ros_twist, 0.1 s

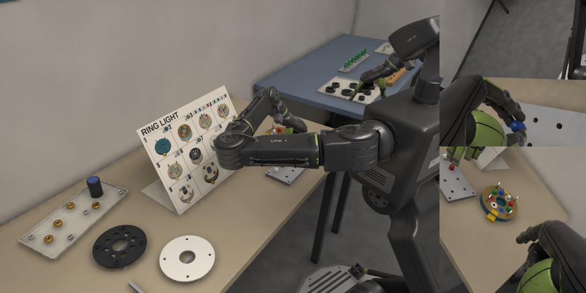R 327 -231 1040, 0 2 -100, 71 71 1, 72, tips 15 -12 123, 15 105 124, 7 44 75, -10 40 66, -21 39 60. L 351 110 932, 0 0 -100, 50 86 0, 8, tips 15 -33 124, 24 -56 126, 6 -57 125, -10 -42 57, -22 -42 52. Base. Camera -368 868 1614, 71 -44 -55, -54 -84 -2

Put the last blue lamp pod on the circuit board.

right_twist: {linear: {x: 0.006, y: -0.005, z: -0.003}, angular: {x: 0.00, y: 0.00, z: 0.00}}
right_gripper: {position: 0.072}
right_thumb: {thumb_x: 0.000, thumb_y: 0.000, thumb_z: 0.000}
right_index: {index_x: 0.000, index_y: 0.000, index_z: 0.000}
right_middle: {middle_x: 0.000, middle_y: 0.000, middle_z: 0.000}
right_ring: {ring_x: 0.000, ring_y: 0.000, ring_z: 0.000}
right_little: {little_x: 0.000, little_y: 0.000, little_z: 0.000}
left_twist: {linear: {x: 0.149, y: -0.128, z: -0.002}, angular: {x: 0.00, y: 0.03, z: -0.09}}
left_gripper: {position: 0.000}
left_thumb: {thumb_x: 0.000, thumb_y: 0.000, thumb_z: 0.000}
left_index: {index_x: 0.000, index_y: 0.000, index_z: 0.000}
left_middle: {middle_x: 0.000, middle_y: 0.000, middle_z: 0.000}
left_ring: {ring_x: 0.000, ring_y: 0.000, ring_z: 0.000}
left_little: {little_x: 0.000, little_y: 0.000, little_z: 0.000}
cmd_vel: {linear: {x: 0.000, y: 0.000}, angular: {z: 0.00}}
